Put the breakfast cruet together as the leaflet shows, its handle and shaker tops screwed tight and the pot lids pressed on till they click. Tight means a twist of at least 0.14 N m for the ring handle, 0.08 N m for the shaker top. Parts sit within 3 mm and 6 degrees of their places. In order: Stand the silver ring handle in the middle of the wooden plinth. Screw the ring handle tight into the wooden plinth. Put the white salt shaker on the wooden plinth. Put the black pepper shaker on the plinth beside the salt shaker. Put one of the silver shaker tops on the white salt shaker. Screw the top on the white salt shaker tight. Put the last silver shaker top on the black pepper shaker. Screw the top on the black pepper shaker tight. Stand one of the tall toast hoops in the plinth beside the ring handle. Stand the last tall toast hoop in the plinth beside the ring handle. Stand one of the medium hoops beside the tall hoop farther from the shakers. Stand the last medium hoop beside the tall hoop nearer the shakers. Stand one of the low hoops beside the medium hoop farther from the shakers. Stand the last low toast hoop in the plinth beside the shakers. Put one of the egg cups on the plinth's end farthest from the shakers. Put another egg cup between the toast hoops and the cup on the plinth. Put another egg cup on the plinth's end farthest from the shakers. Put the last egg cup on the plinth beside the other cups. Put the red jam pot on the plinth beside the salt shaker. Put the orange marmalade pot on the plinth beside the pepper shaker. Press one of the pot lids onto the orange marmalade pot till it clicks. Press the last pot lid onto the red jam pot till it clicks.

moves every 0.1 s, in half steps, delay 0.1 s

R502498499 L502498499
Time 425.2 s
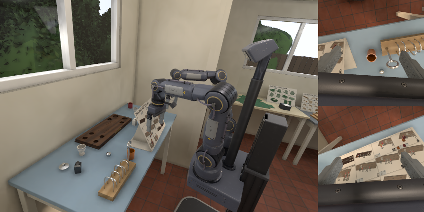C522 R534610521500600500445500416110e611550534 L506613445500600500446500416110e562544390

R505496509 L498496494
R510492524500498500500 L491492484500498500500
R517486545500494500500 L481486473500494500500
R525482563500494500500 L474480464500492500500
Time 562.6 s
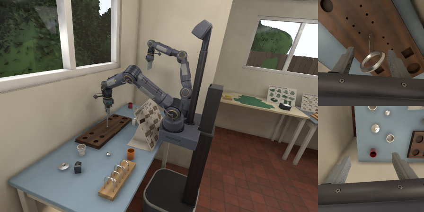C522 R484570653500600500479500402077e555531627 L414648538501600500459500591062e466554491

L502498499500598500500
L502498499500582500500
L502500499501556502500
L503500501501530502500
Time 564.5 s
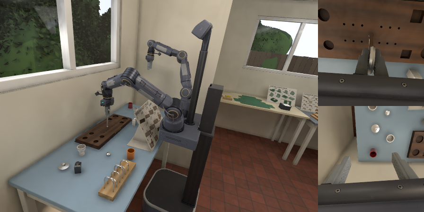C522 R484570653500600500479500402077e555531627 L414648538500600500532500595009e464557487

L500496500500448500500
L502496499501422502500
L502496499501406502500
L501496497500398500500
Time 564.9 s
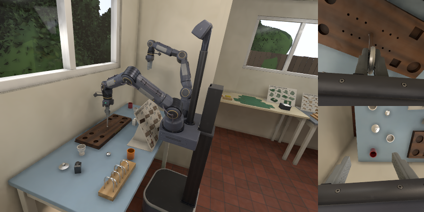C522 R484570653500600500479500402077e555531627 L414648539500600500487500599009e465555488

L501496497500398500500
L500496496500398500500
L500496496500396500500
L500496496498396501500
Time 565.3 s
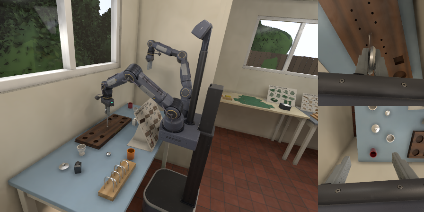C522 R484570654500600500479500402077e556531627 L414648539500600501422500562009e467552493

L500496496498394501500
L502496495499394498500
L502496495499396498500
L504496494497396499500
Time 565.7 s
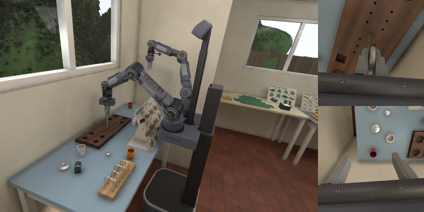C522 R484570654500600500479500402077e556531627 L414648539500600501401500487009e469550498

L505496496497396499500
L505496496499396498500
L507496495499396498500
L507496495499396498500
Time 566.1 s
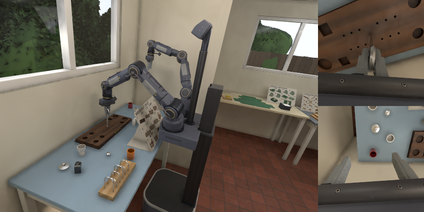C522 R484570653500600500479500402077e556531627 L414647539500600500440500420009e472548503

L504498498500398500500
L502500499500398500500
L502498499500394500500
L502498499500396500500
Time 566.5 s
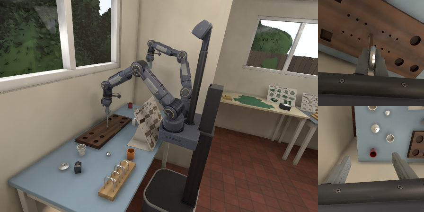C522 R484570653500600500479500402077e556531627 L414647539499600500515500401009e474546509

L503498497500398500500
L501498497500396500500
L501498497500400500500
L502496499500418500500
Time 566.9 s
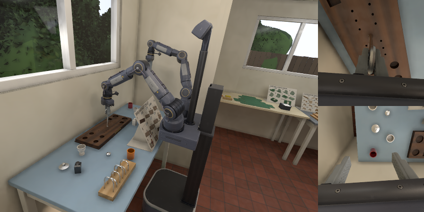C522 R484570653500600500479500402077e556531627 L414647539500600500581500441009e477546516

L502496499500444500500
L501498497500468500500
hold
hold
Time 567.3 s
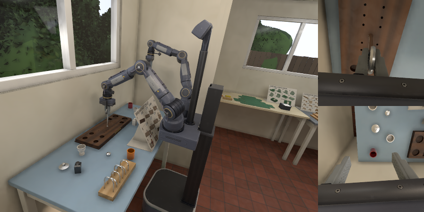C522 R484570653500600500479500402077e556531627 L414647539500600500597500474009e478546520

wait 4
L502496499
L502494499
L502494499
L502494499
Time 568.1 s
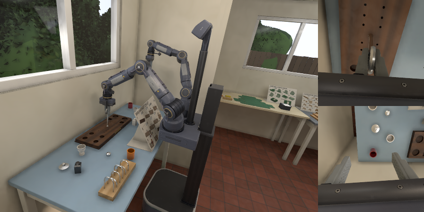C522 R484570653500600500479500402077e555531627 L414647539500600500596500474009e478546520

hold
hold
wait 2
L501500497
hold
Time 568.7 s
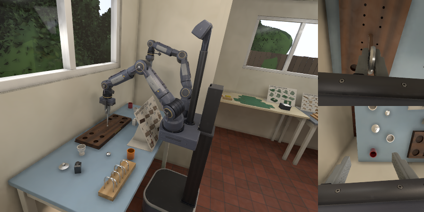C522 R484570653500600500479500402077e555531627 L414646539500600500596500474009e479546520

L502500499
L502502499
hold
L501500497
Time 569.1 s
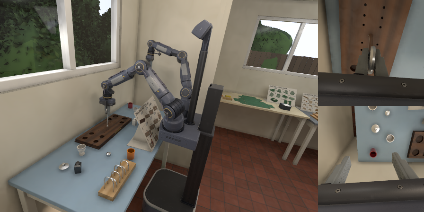C522 R484570653500600500479500402077e555531627 L414647539500600500596500474009e478546520

hold
L501500497
L502502499
hold
L502498499
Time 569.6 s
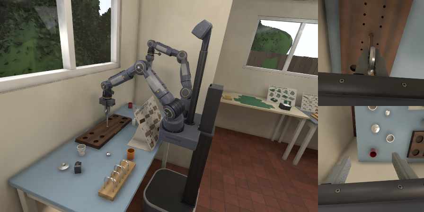C522 R484570653500600500479500402077e555531627 L414647538500600500596500474009e478547520

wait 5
L503500501500508500500
L504502500500526500500
L504504500500544500500
L504504500500562500500
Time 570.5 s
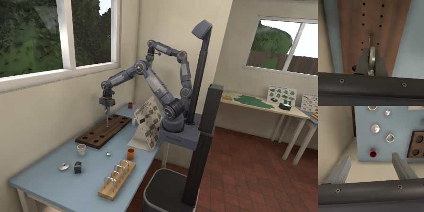C522 R484570653500600500479500402077e555531627 L414647538500600500594500465009e478546519

L504502500500576500500
L504502500499580498500
L504504500499580498500
L506502500501580497500
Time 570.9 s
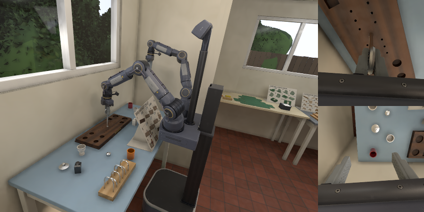C522 R484570653500600500479500402077e555531627 L414647539499600499564500423009e476546515

L506502500501578497500
L506504500499578498500
L506504498500578500500
L506502498501580497500
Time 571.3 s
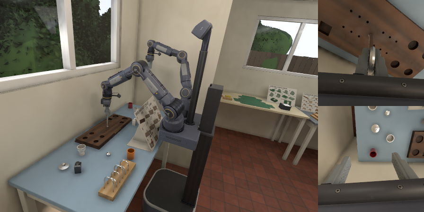C522 R484570653500600500479500402077e556531627 L414648539499600500511500401009e474547510

L506502498499578498500
L506504498499578498500
L506504498499580498500
L507504495499580498500
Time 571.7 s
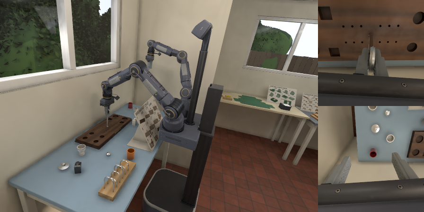C522 R484570653500600500479500402077e556531627 L414648539499600500454500411009e472547505

L505502496499580498500
L505504496499580498500
L505504496499580498500
L505504496500578500500
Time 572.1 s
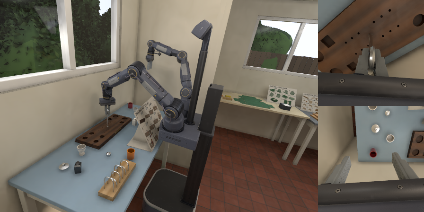C522 R484570653500600500479500402077e556531627 L414648539500600500411500454009e470549501

L504504494500578500500
L504502494499578498500
L504504494499578498500
L502504495500578500500
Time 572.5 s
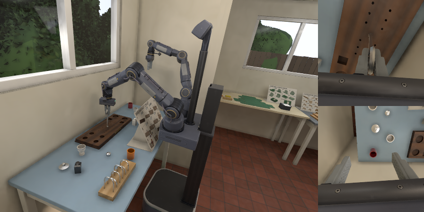C522 R484570653500600500479500402077e556531627 L414648539500600500401500510009e469550497

L502504495500580500500
L502502495500580500500
L502504495500578500500
L502504495500578500500
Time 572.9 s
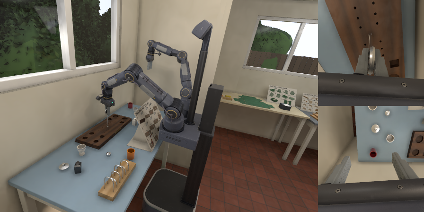C522 R484570653500600500479500402077e556531627 L414648539500600501423500564009e467552493

L500504496500580500500
L500502496500578500500
L500502496500578500500
L500502496500578500500
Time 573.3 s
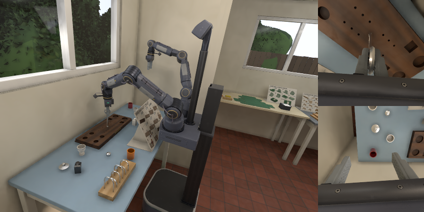C522 R484570653500600500479500402077e555531627 L414648539501600500472500596009e465555490

L501502497500572500500
L501502497500556500500
L499502498500536500500
L499502498500518500500
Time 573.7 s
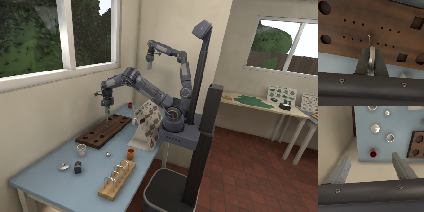C522 R484570653500600500479500402077e555531627 L414648539501600500523500597009e464557487

hold
L499502498501500502500
hold
hold
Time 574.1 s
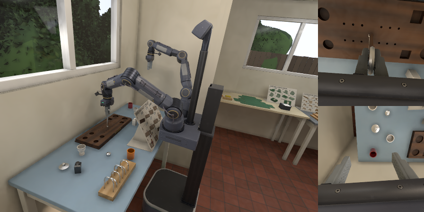C522 R484570653500600500479500402077e555531627 L414648539501600500531500595009e464557487

L502498499500500500500
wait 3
L502498499500500500540
L502498499500500500540
L502498499500500500540
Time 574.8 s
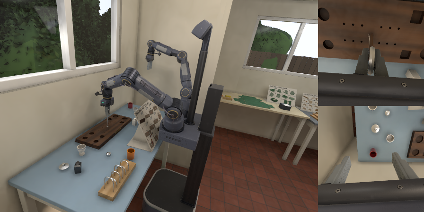C522 R484570653500600500479500402077e555531627 L414648539501600500531500595009e464557487

L502498499500500500540
L502500499500500500540
L502500499500500500531
hold
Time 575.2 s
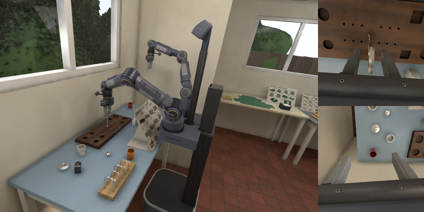C522 R484570653500600500479500402077e555531627 L414648539501600500531500595045e464557487

hold
hold
hold
L501498497500492500500
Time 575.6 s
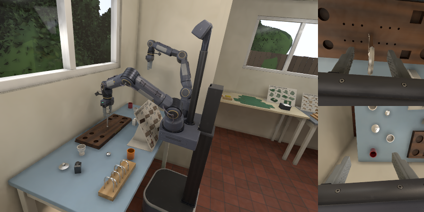C522 R484570653500600500479500402077e555531627 L414648539501600500531500595061e464557487

L501500497501470502500
L501502497501446502500
L501502497500422500500
L500500500500406500500
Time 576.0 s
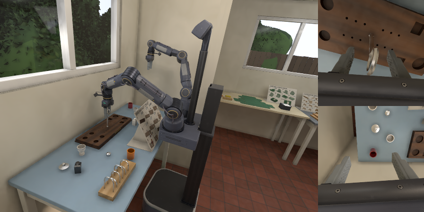C522 R484570653500600500479500402077e555531627 L414648538500600500501500600061e464556488

L500498500500398500500
L502498499500398500500
L501498497500398500500
L502498499500398500500
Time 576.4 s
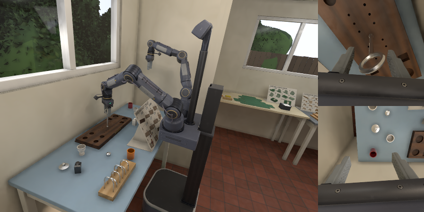C522 R484570653500600500479500402077e555531627 L414648539500600500431500572061e466553492

L502498499500398500500
L502498499500396500500
L502498499500396500500
L503498501500398500500
